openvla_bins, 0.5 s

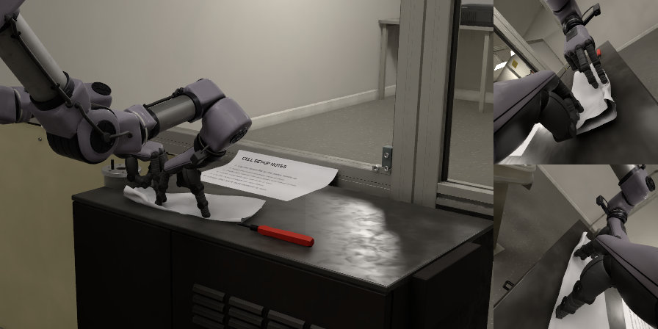R -131 82 1672, 0 92 39, -82 -22 53, 96, tips 15 -13 123, 26 102 126, 5 106 126, -11 40 66, -27 38 60. L -190 58 1778, 38 92 10, -87 31 39, 0, tips 21 -44 80, 20 -48 125, 5 -43 74, -11 -40 66, -27 -38 60. Base. Camera 515, 1 -97 -25

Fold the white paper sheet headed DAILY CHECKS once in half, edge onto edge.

127 131 128 122 126 118 255 128 128 128 128 128 128 128 128 128 128 128 128 128 128 128 128 128 128 128 128 128 0 128 128 128 128 128 128 128 128 128 128 128 128 128 128 128 128 128 128
